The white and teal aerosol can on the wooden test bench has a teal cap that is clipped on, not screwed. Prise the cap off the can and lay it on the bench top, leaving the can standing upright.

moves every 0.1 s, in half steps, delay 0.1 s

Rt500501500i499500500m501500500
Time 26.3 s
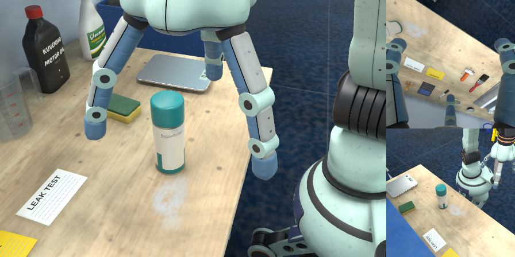C539 R500546309500600500471500404142t500418647i571541647m429541647e558503371

R498504514498500500500t500512500i490494500m510494500
R494508537496500500500
R491512563494500503500t500511499i491495499m509495499
R487518584494500503500t500507499i491495499m509495499
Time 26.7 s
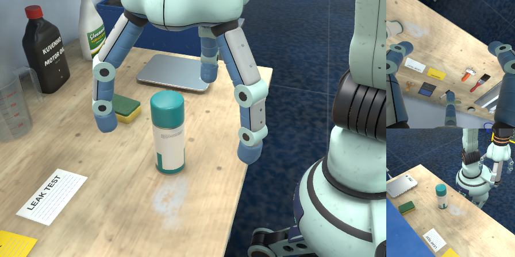C539 R499548314500600498471498404126t500429647i561535647m439535647e560502374

R486520594492500503500t500506500i491495500m509495500
R484522594492500503500t500505500i496497500m504497500
R486524594492500503500t500506500i497498500m503498500
R486524594494500503500t500499501i494496501m506496501
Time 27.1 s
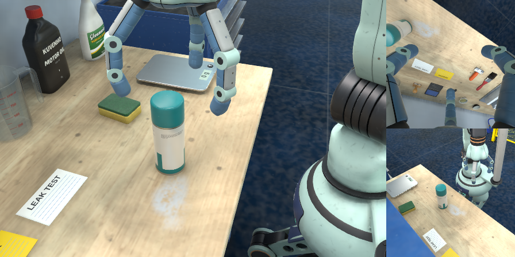C539 R495553334498600491471491405109t500437647i554531647m446531647e569500384

R486524592494500503500t500507501i482490499m518490499
R484528592494500503500t500500501i497498500m503498500
R484530592494500503500t500513499i490494499m510494499
R486532590492500503500t500499499i510506500m490506500
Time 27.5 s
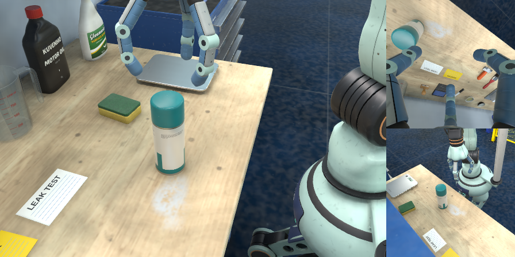C539 R492558355496599485471484406091t500441648i544525647m456525647e578499387

R485536588494500503500i508505500m492505500
R485542586494500503500
R486546578494500503500
R489548566494502503500
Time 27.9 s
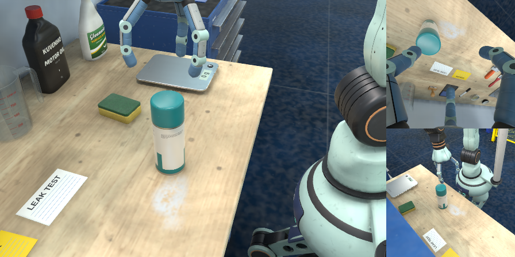C539 R489567374494597478472478407102t500440647i551529647m449529647e580499384

R493546545496502502500
R497542525498500502500
R499528512
R498510504500500500500
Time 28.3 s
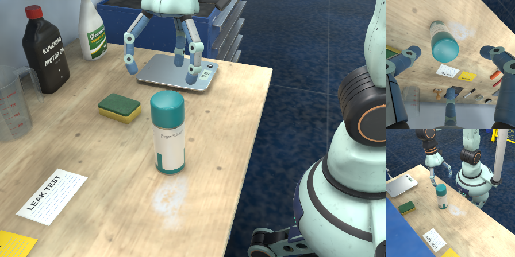C539 R488576382492597475472474408103t500440647i552530647m448530647e577499383

R500502500
hold
Rt500503500i499500500m501500500
R500512498t500508500i496498500m504498500
R498532498t500507500
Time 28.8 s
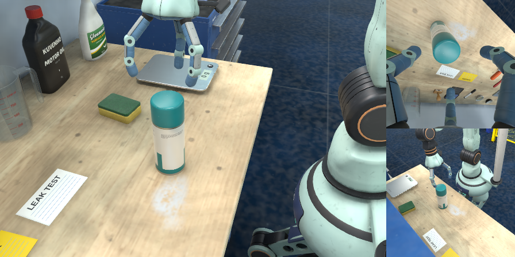C539 R488577383493597475472474408103t500441647i552530647m448530647e576499383

R498554498t500503500i496497500m504497500
R498570498i496497500m504497500
R498570498i497498500m503498500
R500560500t500497500i499499500m501499500
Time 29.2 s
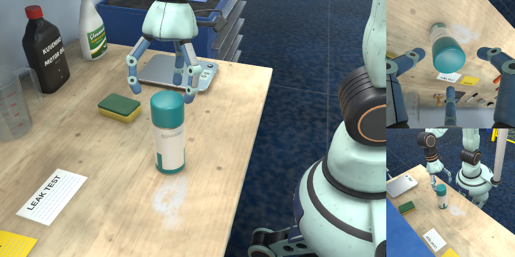C539 R487588382493597475471474408092t500446647i547527647m453527647e573499384

R500544500t500506500i490495499m510495499
R500530500t500499500i499500500m501500500
R502520500t500508499i490495499m510495499
R500508500t500499500i504502500m496502500
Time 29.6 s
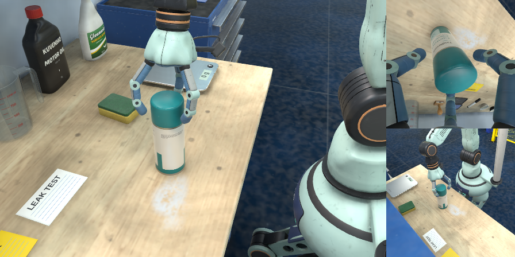C539 R487598382493597475472474408082t500448647i541524646m459524646e569500384

hold
hold
Rt500501500i499499500m501499500
R500498500t500512500i489494500m511494500
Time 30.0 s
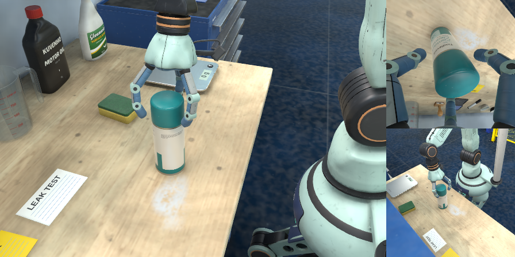C539 R487599382493597475471474408086t500448647i544525646m456525646e569500384

Ri489494500m511494500
Rt500512500i490494500m510494500
Rt500502500i497498500m502498500
R500500502t500507498i489494497m511494497
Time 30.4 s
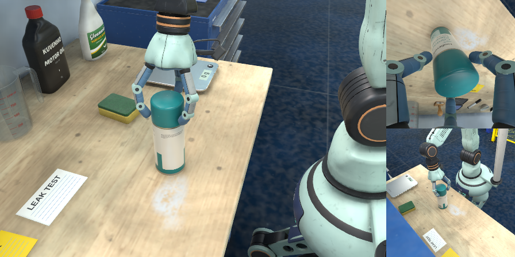C539 R487599382493597475471474408066t500460647i536521647m464520647e569500384

Rt500514496i478488493m522488493
Rt500521493i471484488m529484488
Ri472485489m528485489
R500504500498500502500t500519494
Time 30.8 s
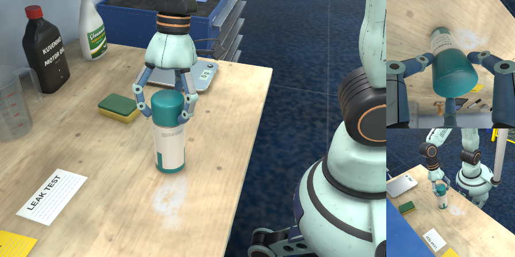C539 R487599382493597475471474408061t500462646i534519646m466519646e569500384

R500508500494500503500
R500508500492500503500
R500506500492500503500
R500506500490500503500
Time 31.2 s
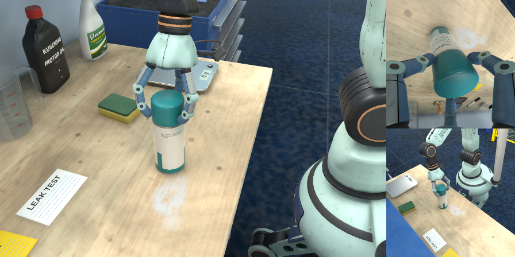C539 R487600382491596472472471409060t500463645i534519646m466519646e569500384

R500506498488500503500
R500506500490500503500
R500506500490500501500
hold
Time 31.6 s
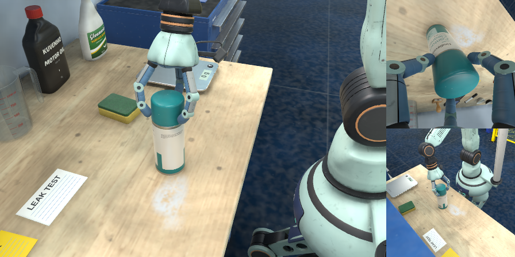C539 R487599382489594467472465411060t500464645i534519646m466520646e569500384

hold
hold
R500504498t500509498i485492496m515491496
R500500498500498500500t500501500i500500501m501500500
R499496494510498497500t500498500i502501500m498501500
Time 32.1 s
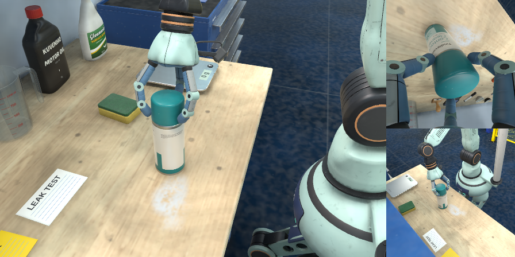C539 R487599382489593465472463411061t500463645i534519646m466520646e568500384

R499492492521500494500t500496500i503502500m497502500
R497488492529500493500t500493500i505503499m495503500
R497486492533500490500t500492501i505503500m495503500
R497486492535500490500t500494501
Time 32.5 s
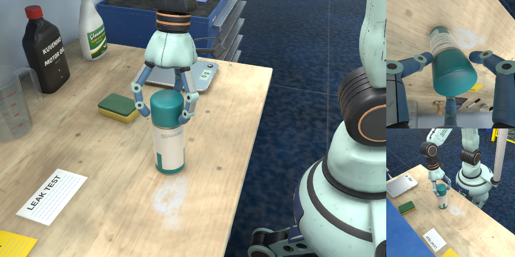C539 R487598381493597478472477407069t500459645i537521646m463522646e570500384

R497486494533500490500m499501500
R498492496521500494500
hold
hold
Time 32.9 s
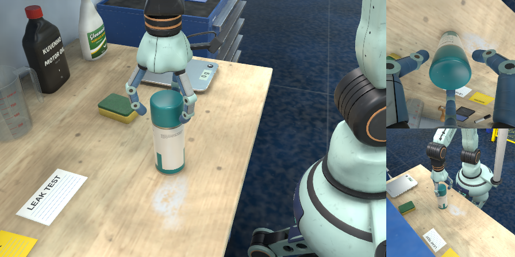C539 R487595381500600500471500404078t500453646i541524646m459524646e568500384

hold
Rt500506500i495497500m505497500
Rt500503500i497498500m503498500
Rt500510499i487493498m513492498
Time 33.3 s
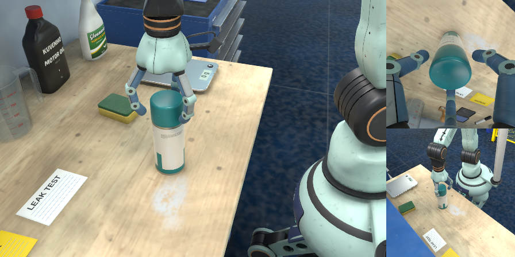C539 R487595381500600501471501404077t500454647i540523646m460523646e568500384

Rt500505500i496498500m504497500
Rt500505500i496498500m504497500
Rt500504499i494497499m506497499
Rt500513497i482489495m518490495
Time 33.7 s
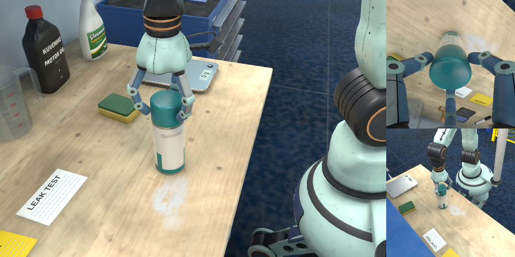C539 R487595381500600501471501404063t500460647i534520646m466520646e568500384

Rt500522493i473484489m528484489
R500498500t500523493i472484488m528483488
R500482500t500521493i474486489m526485489
R500464500t500519494i476487490m524486490
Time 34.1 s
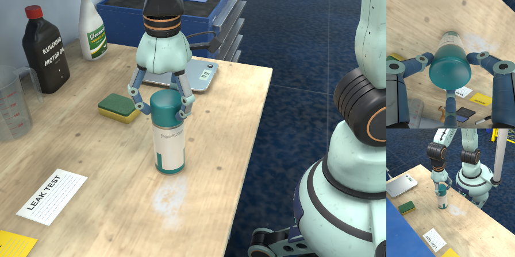C539 R487595381500600501471501404059t500462646i532518646m468519646e568500384

R500448500t500518495i478488492m522486491
R502442500t500517495m521487492
R500462500i479488492
R500486500t500516496i480488493
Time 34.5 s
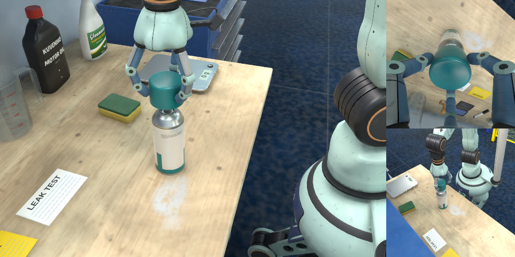C539 R487584381500600501471501404059t500462646i532519646m468519646e571500384

Ri480489493m520487493
hold
R500500504
R507500525
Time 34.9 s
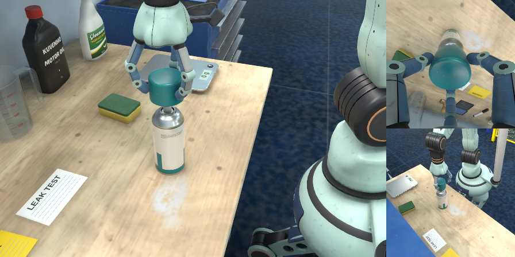C539 R487583381500600501471501404059t500461646i532518646m468519646e572500384

R515500551
R524502574t500516496i481489494m520488493
R528508588
R528528592t500515496m519488493
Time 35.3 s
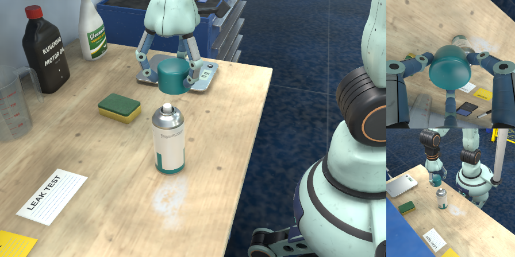C539 R491584393500600500471500404059t500461646i532518646m468519646e574499384

R525550582
R519572562
R513588545
R509598527
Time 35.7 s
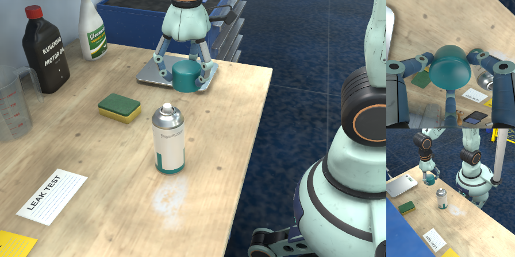C539 R496596409500600500471500404059t500461646i532518646m468519646e573499383

R506602515
R503598510
R500588504
R500570502
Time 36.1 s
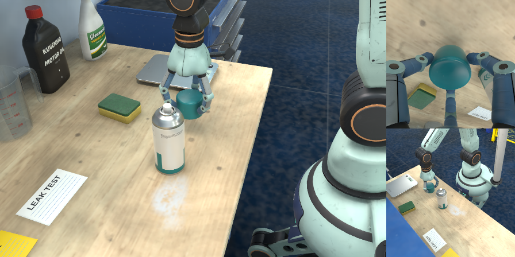C539 R497617413500600500471500404059t500461646i532518646m468519646e563502387

R502554500
R500534500
R500518500
R500506500
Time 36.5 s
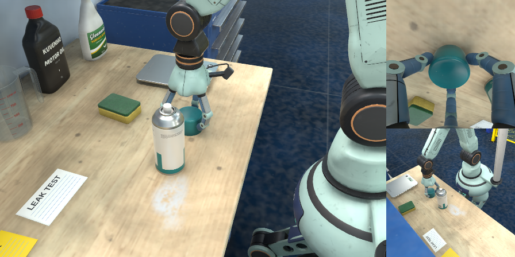C539 R497628413500600501471501404059t500461646i531518646m468520646e555504390

Ri483491494m518486493
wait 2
Rt500508498i491495497m509492497
R500498500t500499500i500499500m501500500
Rt500498500i502501500m499501500
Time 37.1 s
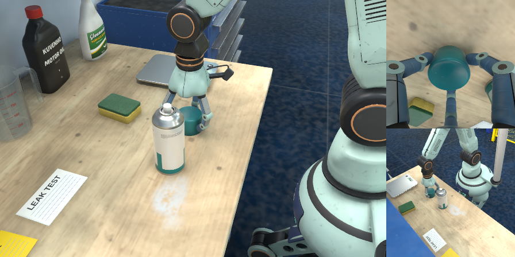C539 R497628413500600501471501404059t500460646i531518646m468520646e555504390

R500496500t500496500i504502500m497502500
R500482500t500490500i511507500m490505500
R500462500t500487500i513508500m487506500
R500436500t500492500i510506500m490504500
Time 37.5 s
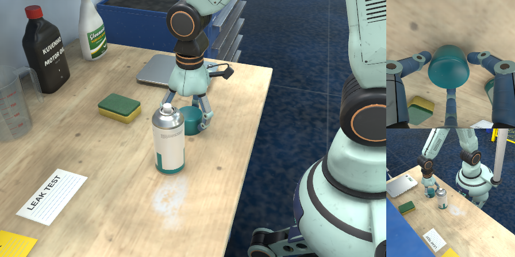C539 R497626413500600501471501404069t500455646i535520646m464522646e556504389

R502416502t500498500i505503500m495502500
R503404506m499500500
R503402508
R501412510
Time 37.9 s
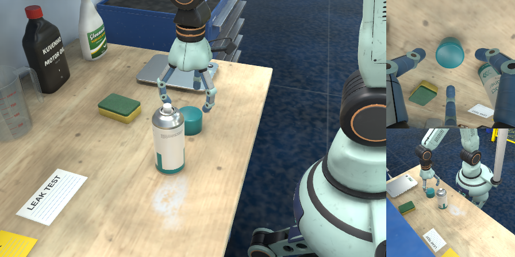C539 R497609413499600501471501404088t500448646i545526646m455526647e566501385

R503432510
R501462506
R500488502
hold
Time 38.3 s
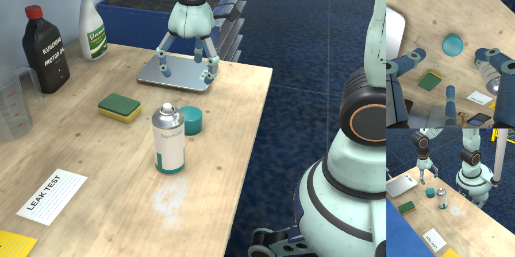C539 R498594415499600501471501404088t500448646i545526646m455526647e573499383

hold
hold
hold
hold
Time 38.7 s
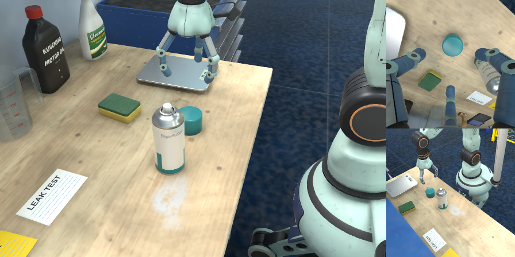C539 R498594415500600501471501404088t500448646i545526646m455526647e572499383

hold
hold
hold
hold
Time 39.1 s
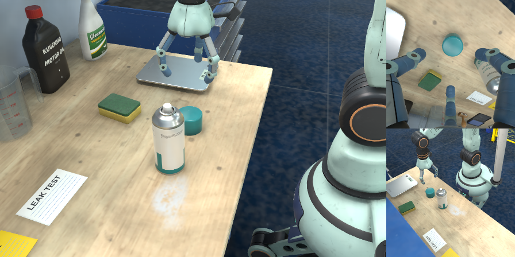C539 R498594415500600501471501404088t500448646i545526646m455526647e572499383

done
